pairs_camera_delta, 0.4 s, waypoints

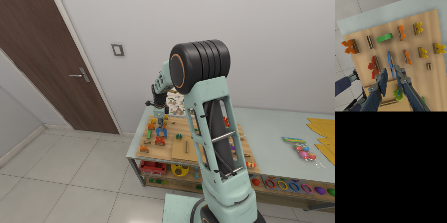R -44 95 752, -1 73 69, 14 -68 72, 22. Base. Camera 735, 0 -73 -68

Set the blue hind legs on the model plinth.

position x=+0 y=+18 z=+16 rotation rx=+0.1 ry=+0.0 rz=+0.0 | base forward=+0 left=+0 turn_left=+0.0
